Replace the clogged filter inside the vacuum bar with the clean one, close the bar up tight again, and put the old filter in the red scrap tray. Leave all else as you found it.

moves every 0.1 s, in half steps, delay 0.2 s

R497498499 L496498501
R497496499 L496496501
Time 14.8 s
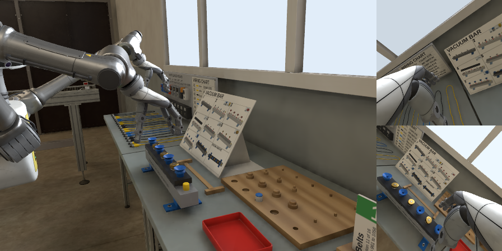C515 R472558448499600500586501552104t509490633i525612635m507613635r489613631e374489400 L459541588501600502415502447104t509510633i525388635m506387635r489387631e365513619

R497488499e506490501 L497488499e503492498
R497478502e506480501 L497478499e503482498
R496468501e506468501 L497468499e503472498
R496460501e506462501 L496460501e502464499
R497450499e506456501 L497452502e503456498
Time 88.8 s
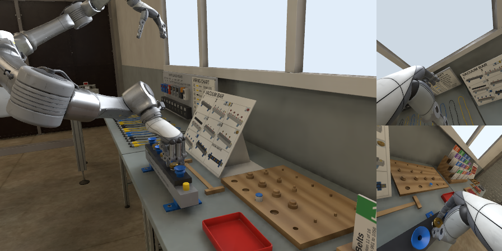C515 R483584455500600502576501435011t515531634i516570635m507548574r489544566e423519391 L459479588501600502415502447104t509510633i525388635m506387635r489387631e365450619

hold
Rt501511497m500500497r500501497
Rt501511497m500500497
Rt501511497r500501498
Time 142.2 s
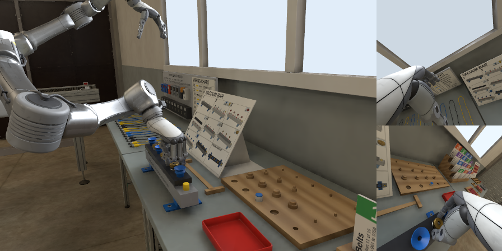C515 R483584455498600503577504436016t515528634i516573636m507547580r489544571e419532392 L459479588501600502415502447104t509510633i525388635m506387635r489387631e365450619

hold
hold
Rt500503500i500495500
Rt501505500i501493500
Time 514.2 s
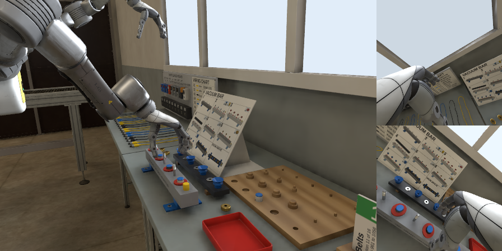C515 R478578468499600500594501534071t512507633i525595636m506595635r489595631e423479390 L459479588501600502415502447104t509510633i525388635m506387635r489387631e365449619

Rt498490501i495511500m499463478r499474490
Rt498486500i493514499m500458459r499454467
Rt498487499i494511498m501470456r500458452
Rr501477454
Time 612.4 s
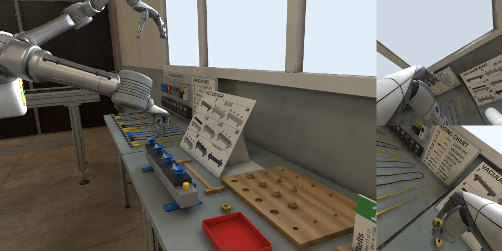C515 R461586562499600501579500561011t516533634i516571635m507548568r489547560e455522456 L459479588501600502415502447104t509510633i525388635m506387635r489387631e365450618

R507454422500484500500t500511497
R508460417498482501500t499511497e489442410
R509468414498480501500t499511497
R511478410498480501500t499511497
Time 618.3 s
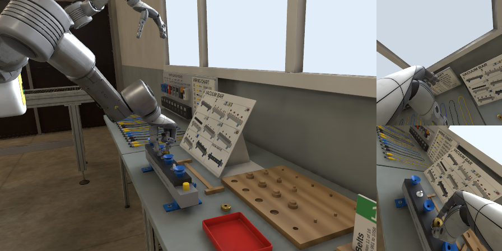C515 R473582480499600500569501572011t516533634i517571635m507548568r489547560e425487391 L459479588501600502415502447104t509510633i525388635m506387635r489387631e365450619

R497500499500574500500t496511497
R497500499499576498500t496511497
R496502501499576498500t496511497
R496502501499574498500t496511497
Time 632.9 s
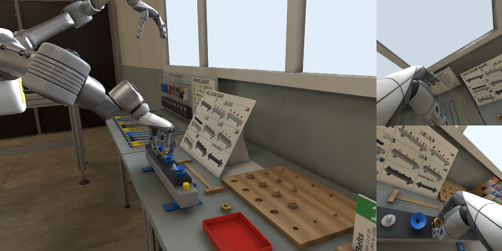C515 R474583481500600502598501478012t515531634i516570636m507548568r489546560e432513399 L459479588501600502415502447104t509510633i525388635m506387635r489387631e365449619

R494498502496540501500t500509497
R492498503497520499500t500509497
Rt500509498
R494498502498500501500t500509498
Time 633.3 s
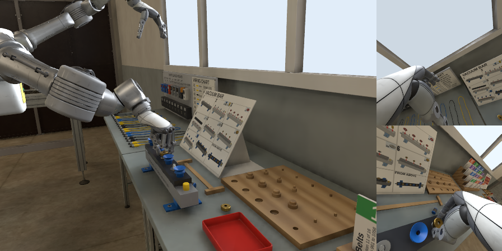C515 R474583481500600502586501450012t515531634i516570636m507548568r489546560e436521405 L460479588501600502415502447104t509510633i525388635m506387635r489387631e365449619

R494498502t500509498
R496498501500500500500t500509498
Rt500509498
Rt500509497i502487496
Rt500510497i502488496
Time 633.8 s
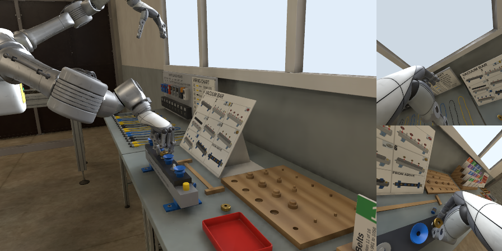C515 R474583481501600502586500449012t515531634i516569636m507548568r489546560e436521406 L459479588501600502415502447104t509510633i525388635m506387635r489387631e365449619

Rt500508498i502490497
Rt500503500i501497500
Rt500500501i499500500
Rt500499500i499501500
hold
Rt500499500i500500499
Rt499497500i500502500
Rt499494500i500506500m500500502r500499503
R498496501t499496500m500499507r500499506
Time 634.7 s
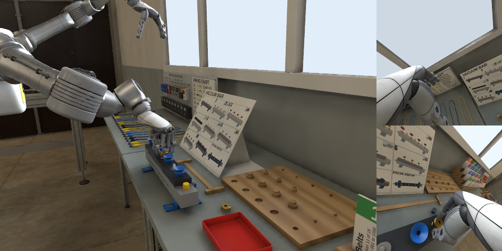C515 R473583481500600501586501450015t515529634i516573635m507548568r489546560e436521406 L459479588501600502415502447104t509510633i525388635m506387635r489387631e365449619

Ri501503500m500498508r500499506
R498498501500498500500m500499508r500499506
R496498501498488501500i500499500m500500506r500499505
R496500501498472501500r500499504
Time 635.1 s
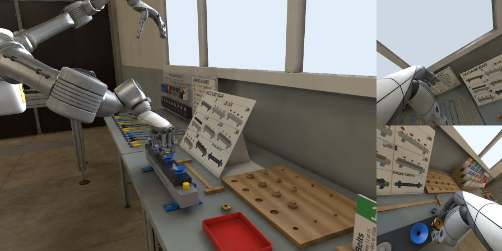C515 R474583481500600502587501450021t514525634i517578636m507546576r489545567e436521406 L459479588501600502415502447104t509510633i525388635m506387635r489387631e365449619

R496498501500454500500
R496498501502438499500
R497496499502424499500r500500501
R497496499500414500500
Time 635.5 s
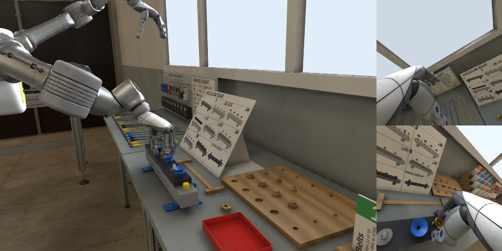C515 R473584481499600500597501477021t514525634i516577636m507547580r489544571e433515400 L459479588501600502415502447104t509510633i525388635m506387635r489387631e365449619

R497496499501408502500e468416457
R497496499503404501500
R497496499503404501500
R496500498503406501500
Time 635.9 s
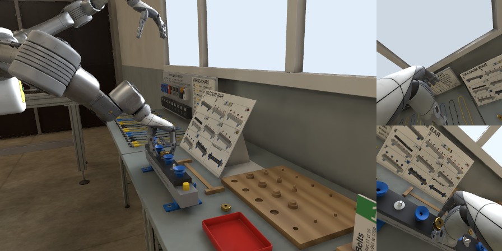C515 R473583481499600499592502539021t514525634i516577636m507547580r489544571e426499391 L459478588501600502415502447104t509510633i525388635m506387635r489387631e365448620

R499496498503416501500
R501496497503426501500
R500492500503440501500
R498490501503456501500
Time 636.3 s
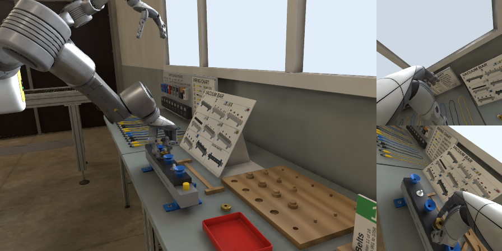C515 R473584481499600498553502585021t514525634i516577636m507547580r489544571e426488391 L459479588501600502415502447104t509510633i525388635m506387635r489387631e365448620

R498492501503476501500
hold
R496498501
hold
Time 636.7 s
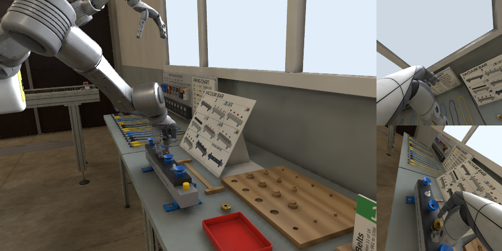C515 R473583481499600500535501594021t514525634i516577636m507547580r489544571e428483393 L459479588501600502415502447104t509510633i525388635m506387635r489387631e365448620

Rt500502500i500497500
Rt501505500i500494500
Ri500494500
Rt501505500i500494500
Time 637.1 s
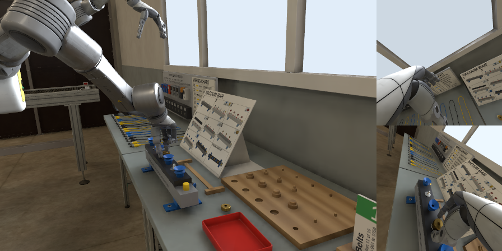C515 R473583481499600500535501594018t515527634i516575636m507547580r489544571e428483393 L459479588501600502415502447104t509510633i525388635m506387635r489387631e365448620

Rt500499500i500494500
Rt500499500i501493500
Rt500504499i500495499
Rt501509498i501492497m500500498r500500498
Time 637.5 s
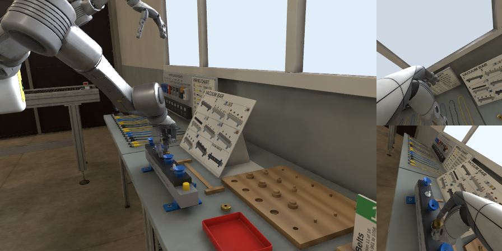C515 R473583481499600500535501594014t515527634i516569636m507547580r489544571e428483393 L459479588501600502415502447104t509510633i525388635m506387635r489387631e365448620

Rt501513497i502489496m500500496r500500497
Rt501513497i502488496r500500497
Rt501512497m500500497r500500497
R497498499499512498500t501512497m500500497r500500497
R497498499499528498500t501512497m500500497r500500497
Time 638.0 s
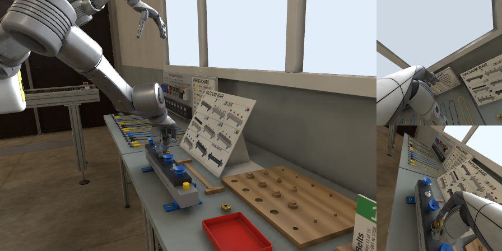C515 R473583481499600500535501594012t515529634i517568636m507547576r489544568e428483393 L459479588501600502415502447104t509510633i525388635m506387635r489387631e365448620

R496498501500546500500t501512497m500500497r500500497
R497498499500562500500t501512498m500500497r500501497
R497498499500576500500t501511498m500500497r500501497
R496498501499586498500t501511498m500500497r500501497
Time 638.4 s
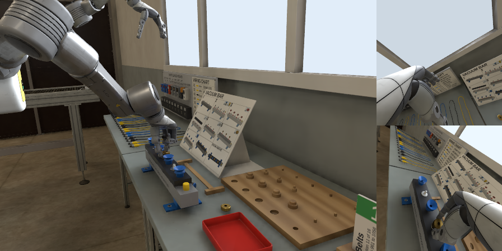C515 R473583481498600499555502583012t515530634i517568636m507547573r489544565e425489390 L459479588501600502415502447104t509510633i525388635m506387635r489387631e365448620

R496498501501594497500t501511497m500501497
R496498501501596497500t501510497r500501498
R496498501500596500500t500510497e532580539
R496498501498592501500t500510497r500501499
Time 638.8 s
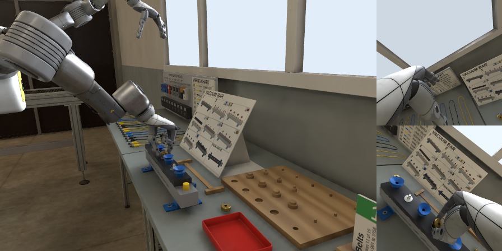C515 R473583481499600501593501536012t515530634i517569636m507548569r489545561e426501391 L459479588501600502415502447104t509510633i525388635m506387635r489387631e365448620

R494498502497584499500t500510498
R493498500496574501500t500510498
R493498500496560501500t500510498
R494498502496544501500t500510497e525538543
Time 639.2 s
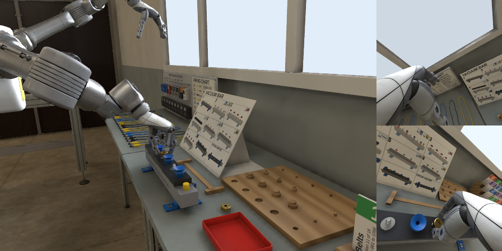C515 R474583481500600503597501474012t515531634i517569636m507548568r489546560e432516401 L460479588501600502415502447104t509510633i525388635m506387635r489387631e365448620

R494498502496524501500t500510497
Rt500510497
R493498500498502501500t500509498
Rt500509498
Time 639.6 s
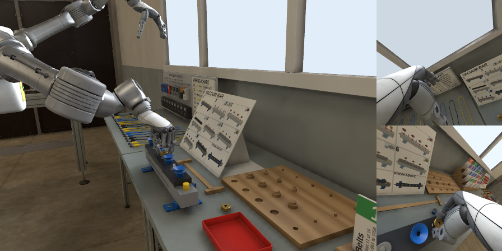C515 R474583481500600501586501450012t515531634i517569636m507548568r489546560e435521406 L459479588501600502415502447104t509510633i525388635m506387635r489387631e365448620

Rt500509498
R496498501500500500500t500509498
Rt500509498
R496496501t500510498
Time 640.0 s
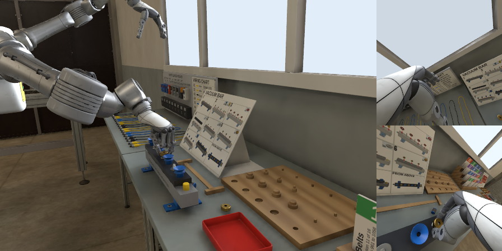C515 R474583481501600501586500449012t515531634i517569636m507548568r489546560e435521406 L459479588501600502415502447104t509510633i525388635m506387635r489387631e365448620

Rt500510497
R497498499500500500500t500510497
Rt500510497
Rt500510497
Rt500510498
Rt500510498
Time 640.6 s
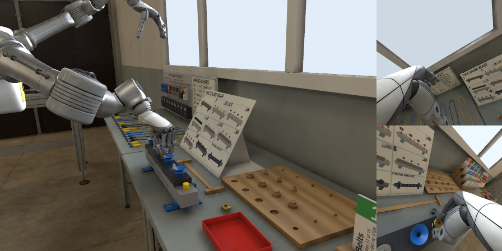C515 R474583481501600502586500449012t515530634i517569636m507548568r489546560e435521406 L459479588501600502415502447104t509510633i525388635m506387635r489387631e365448620

Rt500510498
Rt500511497
Rt500511497
Rt500511498
Rt500506499i501493498
Rt500501500i500499500
Rt500499500i500501500
hold
Rt500499500i500500499
Rt500499500i500501500
Rt499496500i500504500
Rt499494500i500507500m500499505r500498504
Rt500496500i500505500m500499506r500499506
R498498501t500499500m499500506r500499506
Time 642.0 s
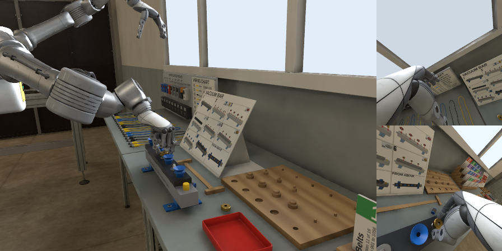C515 R474583481501600502586500449018t515527634i517573636m507548568r489546560e435521406 L459479588501600502415502447104t509510633i525388635m506387635r489387631e365448620

R498498501500494500500m499500507r500499506
R496498501498480501500r500499505
R493498500498464501500m500499504r500499504
R496498501498446501500m500500502
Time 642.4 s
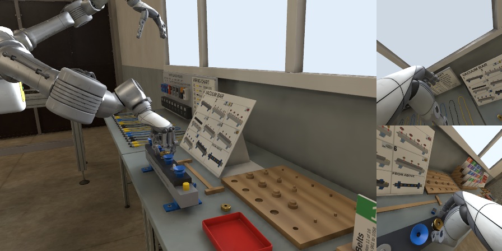C515 R474583481500600502587500451022t514524634i517577636m507547577r489544568e435520405 L459479588501600502415502447104t509510633i525388635m506387635r489387631e365448620

R496496501501432502500
R497496499503420501500
R497496499502412499500e469418451
R497496499502406499500
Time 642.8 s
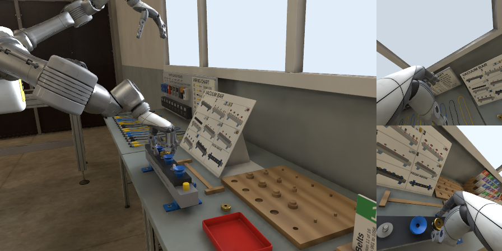C515 R473583481499600500599501489022t514524634i517577636m507547580r489543571e430510396 L459479588501600502415502447104t509510633i525388635m506387635r489387631e365448620

R497496502503404501500
R496496501504404502500
R497498499503410501500
R499496498503418501500
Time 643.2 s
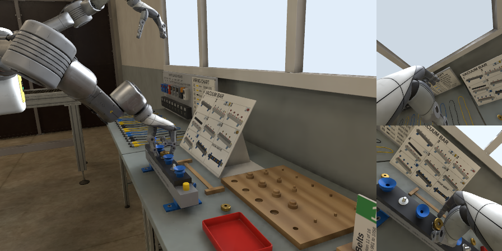C515 R473583481499600499585502553022t514524634i517577636m507547580r489543571e425494390 L459479588501600502415502447104t509510633i525388635m506387635r489387631e365449620

R500494500503430501500
R498494501503448501500
R497494502503464501500
hold
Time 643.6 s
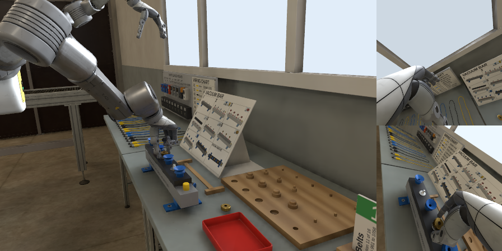C515 R473583481499600499545501589022t514524634i517577636m507547580r489543571e427485392 L459479588501600502415502447104t509510633i525388635m506387635r489387631e365449620

R497496502500494500500
R496498501
hold
Rt501503500i500497500
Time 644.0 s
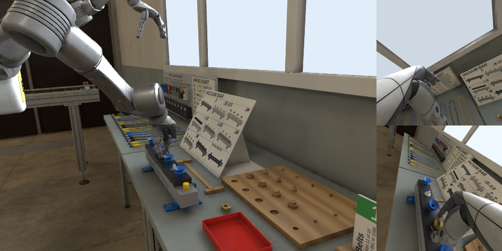C515 R473583481499600499534501594022t514524634i517577636m507547580r489543571e428484393 L459479588501600502415502447104t509510633i525388635m506387635r489387631e365448620

Rt501505500i500494500
Rt501505500
Rt501505500i500494500
Rt500499500i500494500
Rt500499500i500494500
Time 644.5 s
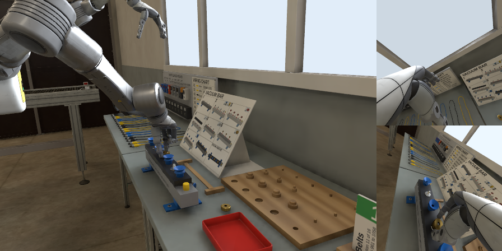C515 R473583481499600499534501594015t515528634i517572636m507547580r489543571e428484393 L459479588501600502415502447104t509510633i525388635m506387635r489387631e365448620

Rt500502499i499497499
Rt501507499i501494498m500500499
Rt501511498i501490497m500500497r500500497
Rt501513497i502488496
R496498501500506500500t501512497m500500497r500500497
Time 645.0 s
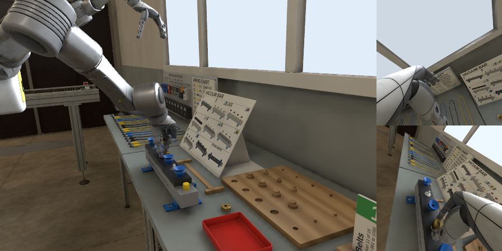C515 R473583481499600499534501594013t515529634i517568636m507547579r489543571e428484393 L459479588501600502415502447104t509510633i525388635m506387635r489387631e365449620

R496498501500518500500t501512497i502488496m500500497r500500497
R496498501500536500500t501512497m500500497r500500497
R496498501500552500500t501512497m500500497r500500497
R494498499500568500500t501512497i501488497m500500497r500501497
